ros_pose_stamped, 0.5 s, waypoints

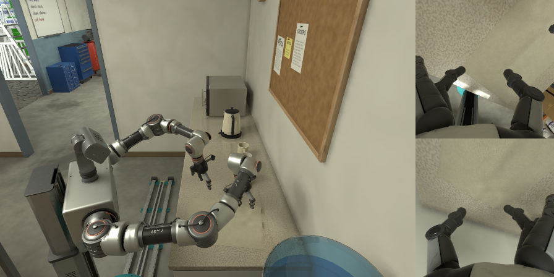R 709 -213 1050, 23 -6 -97, -11 99 -9, 71, tips 0 -45 145, 23 102 129, 0 44 147, -23 100 132. L 576 -10 1050, 21 -7 -98, 11 -99 9, 72, tips 0 46 145, 23 -102 129, 0 -44 147, -23 -102 129. Base. Camera 200 -967 1877, 33 81 -48, 92 -38 0
right_pose: {position: {x: 0.7086, y: -0.2129, z: 1.0504}, orientation: {x: -0.058, y: 0.991, z: -0.039, w: 0.112}}
right_gripper: {position: 0.0711}
right_thumb: {thumb_x: 0.0000, thumb_y: -0.0450, thumb_z: 0.1451}
right_index: {index_x: 0.0230, index_y: 0.1023, index_z: 0.1290}
right_middle: {middle_x: 0.0000, middle_y: 0.0437, middle_z: 0.1466}
right_ring: {ring_x: -0.0230, ring_y: 0.0998, ring_z: 0.1317}
left_pose: {position: {x: 0.5762, y: -0.0098, z: 1.0496}, orientation: {x: 0.992, y: 0.059, z: 0.104, w: 0.041}}
left_gripper: {position: 0.0725}
left_thumb: {thumb_x: 0.0000, thumb_y: 0.0458, thumb_z: 0.1449}
left_index: {index_x: 0.0230, index_y: -0.1022, index_z: 0.1293}
left_middle: {middle_x: 0.0000, middle_y: -0.0444, middle_z: 0.1466}
left_ring: {ring_x: -0.0230, ring_y: -0.1024, ring_z: 0.1292}
base: {forward: 0.0000, left: 0.0000, turn_left: 0.000}

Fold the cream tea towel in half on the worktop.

right_pose: {position: {x: 0.6084, y: -0.2486, z: 1.0278}, orientation: {x: -0.340, y: 0.940, z: -0.025, w: 0.033}}
right_gripper: {position: 0.0718}
right_thumb: {thumb_x: 0.0000, thumb_y: -0.0455, thumb_z: 0.1451}
right_middle: {middle_x: 0.0000, middle_y: 0.0441, middle_z: 0.1466}
right_ring: {ring_x: -0.0230, ring_y: 0.1027, ring_z: 0.1289}
left_pose: {position: {x: 0.6411, y: -0.0362, z: 1.0283}, orientation: {x: 0.939, y: 0.341, z: 0.033, w: 0.028}}
left_gripper: {position: 0.0727}
left_thumb: {thumb_x: 0.0000, thumb_y: 0.0457, thumb_z: 0.1449}
left_index: {index_x: 0.0230, index_y: -0.1025, index_z: 0.1290}
left_middle: {middle_x: 0.0000, middle_y: -0.0447, middle_z: 0.1463}
